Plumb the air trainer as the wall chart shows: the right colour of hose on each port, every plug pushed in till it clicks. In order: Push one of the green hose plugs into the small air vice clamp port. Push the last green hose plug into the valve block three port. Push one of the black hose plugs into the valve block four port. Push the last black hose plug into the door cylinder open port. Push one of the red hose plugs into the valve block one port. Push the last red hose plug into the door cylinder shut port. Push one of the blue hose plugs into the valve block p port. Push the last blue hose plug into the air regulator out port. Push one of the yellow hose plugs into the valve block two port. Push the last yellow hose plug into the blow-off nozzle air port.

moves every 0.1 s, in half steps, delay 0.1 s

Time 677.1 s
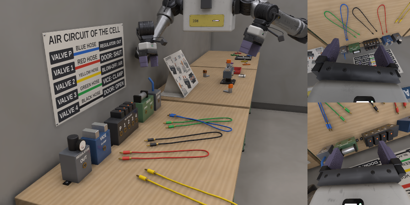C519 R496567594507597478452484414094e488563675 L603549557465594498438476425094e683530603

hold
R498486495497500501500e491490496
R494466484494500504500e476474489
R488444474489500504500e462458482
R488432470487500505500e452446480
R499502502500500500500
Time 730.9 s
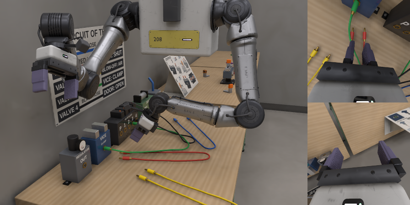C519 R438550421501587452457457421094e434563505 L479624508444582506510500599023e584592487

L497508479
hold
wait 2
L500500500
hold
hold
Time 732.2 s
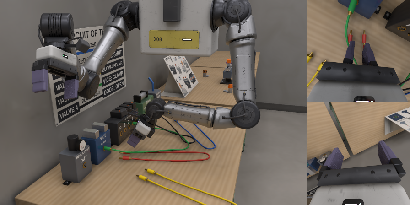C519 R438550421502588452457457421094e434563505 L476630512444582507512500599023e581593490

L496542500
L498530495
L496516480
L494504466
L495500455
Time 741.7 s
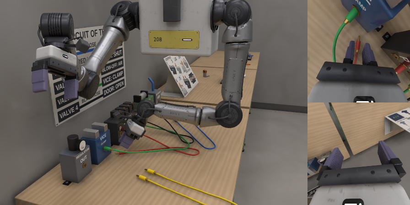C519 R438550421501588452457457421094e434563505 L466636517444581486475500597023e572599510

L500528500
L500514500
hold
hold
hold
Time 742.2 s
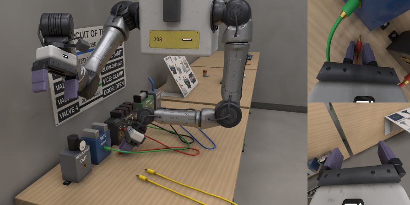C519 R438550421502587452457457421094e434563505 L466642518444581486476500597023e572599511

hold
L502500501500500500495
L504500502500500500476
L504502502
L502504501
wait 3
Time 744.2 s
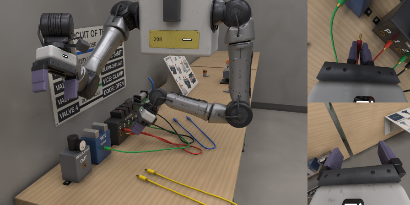C519 R438550421502588452457457421094e434563505 L479624529442581491485500599012e584599511

L536502607500520500500e519502535
L537502608500522500500e518502537
L539502609501522498500e519500540
L540502607501522498500e516500541
L538500606500522500500e514498540
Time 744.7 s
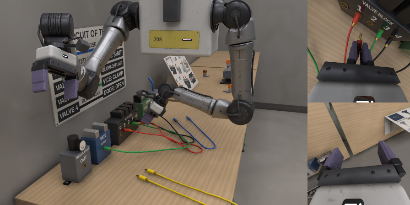C519 R438550421502588452457457421094e434563505 L490625557442581501503500600012e589600522

L538500606502520501500e513498542
L538502606502520501500e511498543
L540502607500520500500e507496545
L538500606500520500500e506494547
L538500606501518498500e506492549
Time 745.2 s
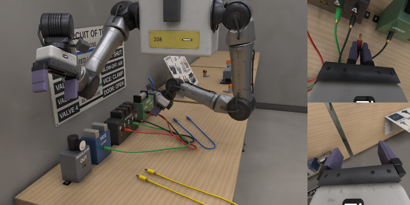C519 R438550421502588452457457421094e434563505 L501625585443581512522500598012e593599533

L540502607501516498500e505492551
L538502606500516500500e503490555
L533506604502514501500e500490555
L514518593e488490554
L493530576
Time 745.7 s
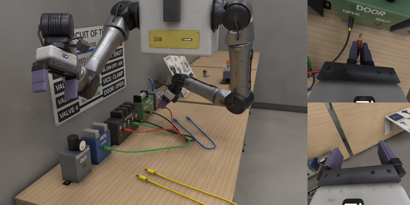C519 R438550421502588452457457421094e434563505 L511626613446581521536500593012e594597547

L480532548
L478526523
L487516505
hold
hold
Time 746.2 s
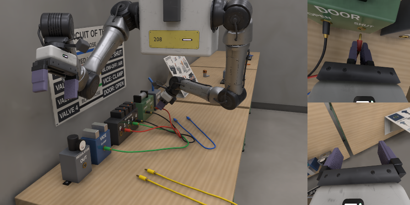C519 R438550421502587452457457421094e434563505 L507632625446581522537500593012e588595555

hold
hold
L495498502498500499500
L488496506497498496500
L483496508
L483498508
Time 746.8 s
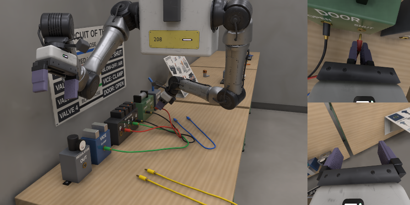C519 R438550421502587452457457421094e434563505 L506632625446582521536500593012e587595556

L484500506
L483500508
L479498508501500503500
L473494510
L469494510502500505500
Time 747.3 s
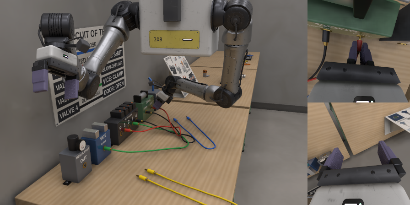C519 R438550421502587452457457421094e434563505 L503632627447582520536500593012e584594559

L466492511
L466492511
hold
L484496506e492502494
L492498503503500504500
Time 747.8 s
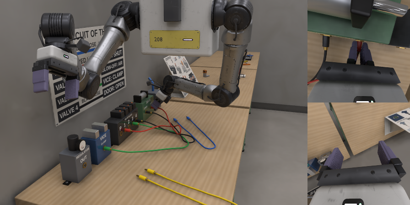C519 R439550421502587451457457421094e434563505 L501632627447583520536501593012e582594560

L497500501502500501500
L503500499
hold
L504500500
hold
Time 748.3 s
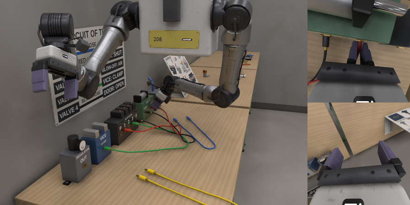C519 R438550421502588452457457421094e434563505 L501632627446582521536500593012e582594559

hold
L504500500498500499511
hold
hold
hold
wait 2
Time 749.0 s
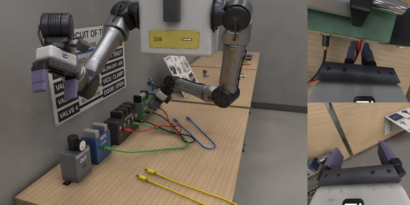C519 R438550421502587452457457421094e434563505 L501632627447582520536501593023e582594559

L504492497
L517476492
L529462485500504500500
L541456475500514500500
L542464467500524500500e523516447
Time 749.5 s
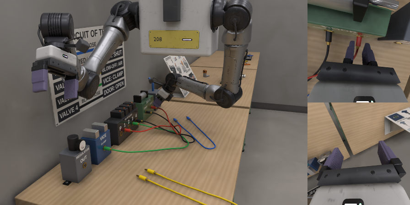C519 R438550421502588452457457421094e434563505 L505627626447582521537501593023e586595558

L538478462500532500500
L530490464500536500500
L528498464501536498500
L528502464501536498500
L525502465500536500500
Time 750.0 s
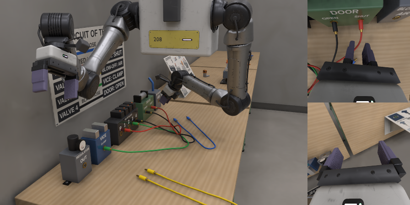C519 R438550421501587452457457421094e434563505 L514622617455582535561500579023e589599542

L527502466498536499500
L527502466498536499500
L529504467500536500500
L532506464500536500500
L536510462501536498500e483496423
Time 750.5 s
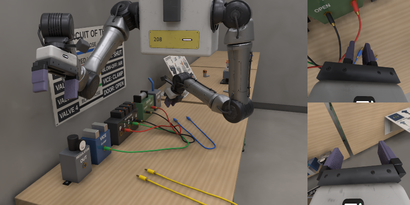C519 R438550421501587452457457421094e434563505 L521622607469583547584501555023e586600524

L538512458501536498500e484492422
L534510461500528500500e495490436
L530508470500514500500e508490455
L520506481e512494475
hold
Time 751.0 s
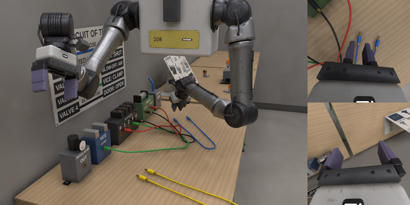C519 R438550421501587452457457421094e434563505 L530624597482583553595500531023e585598507

hold
hold
hold
hold
L498516508
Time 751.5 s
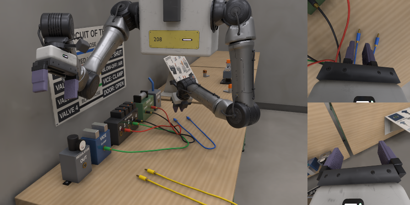C519 R438550421502587452457457421094e434563505 L531625596482583553595500531023e586598505

L494534517
L493548523500502500500
L491554524
L492554521
L494548517500500500495
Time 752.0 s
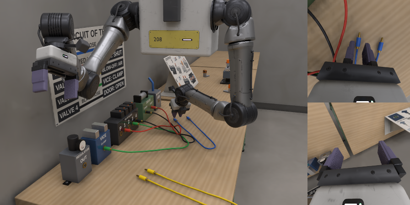C519 R438550421502588452457457421094e434563505 L529636601483583554595500530023e584599509

L498538510
L497526505
L499512502
hold
L500502500500500500481
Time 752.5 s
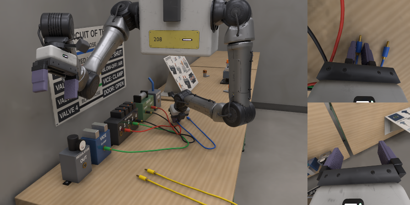C519 R438550421502587452457457421094e434563505 L529643603483583554595500530018e583599512

hold
hold
hold
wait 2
L498482499
L498458499
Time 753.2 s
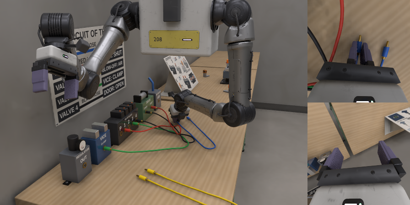C519 R438550421502588452457457421094e434563505 L529642603483583554595500530012e583599512

L495432496500494500500
L491420487500488500500
L473432463500480500500
L455454437500474500500e501496474
L444478418500470500500e499492464
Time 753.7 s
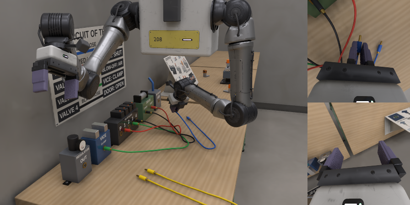C519 R438550422502588452457457421094e434563505 L525626598477583551591500540012e585599511

L439494414500468500500
L439502414500466500500
L438504411499464502500
L438502411499464502500
L440502412500464500500
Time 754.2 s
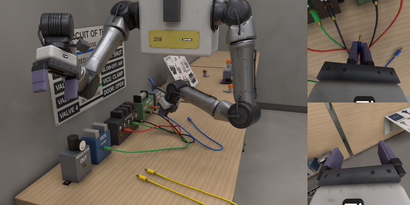C519 R438550421502587452457457421094e434563505 L508624575463583542575500566012e586597503

L440502412500464500500
L440502412500464500500
L438502411500466500500
L438502411499468502500e480496482
L437504413497472501500
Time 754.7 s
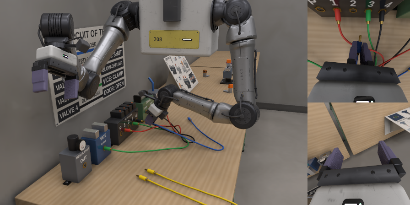C519 R438550421502587452457457421094e434563505 L492625552452582529551499586012e585596499

L437508417498476499500
L437520441500484500500
L440530467
L454532489500498500500
L471524502
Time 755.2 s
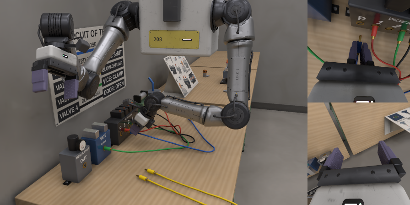C519 R438550421501587452457457421094e434563505 L476630537448583521537500593012e576595496

L487512505
hold
hold
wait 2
L493500506
L485498508498498499500
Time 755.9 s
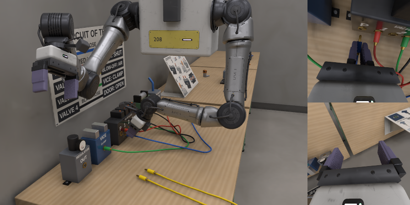C519 R438550421502587452457457421094e434563505 L473632538448583521537500593012e573596497

L480498510
L481500507
L484500506
L484498506
L481498508502500501500
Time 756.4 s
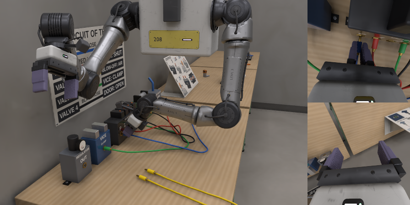C519 R438550421502587452457457421094e434563505 L469632540448583520536500593012e568596500

L476496509501500503500
L471494511502500505500
L473492511
L473492511
hold
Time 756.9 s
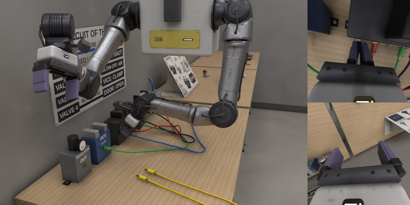C519 R439550421502587452457457421094e434563505 L466632541449583520536500593012e565596501

L495498502500500500500
hold
hold
hold
hold
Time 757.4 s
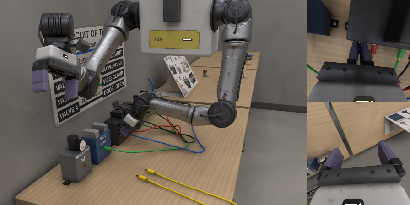C519 R438550421502587452457457421094e434563505 L466632541449584520536500593012e565596501

hold
L496500503
L497500501
L497500501501500503500
hold
L500500500
L501500498
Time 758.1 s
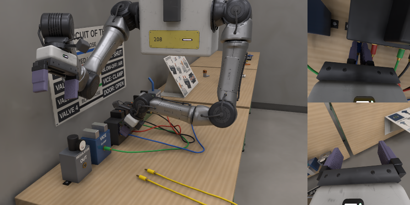C519 R438550421502587452457457421094e434563505 L466632541448583520536500593012e565596501

L503500499
hold
hold
L503500499500500500511
hold
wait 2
